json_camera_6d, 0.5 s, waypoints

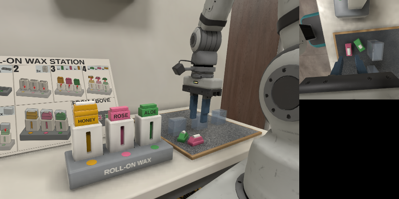R 149 53 548, -3 98 21, -53 -19 83, 32. Camera 261, 3 -98 -21
{"arm": {"position": [0.149, 0.053, 0.548], "rotation": [-0.848, 0.082, -0.524, -0.529, -0.194, 0.826], "gripper": 0.032}}

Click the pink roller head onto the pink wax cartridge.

{"arm": {"position": [0.145, 0.115, 0.560], "rotation": [-0.848, 0.091, -0.522, -0.529, -0.192, 0.827], "gripper": 0.032}}
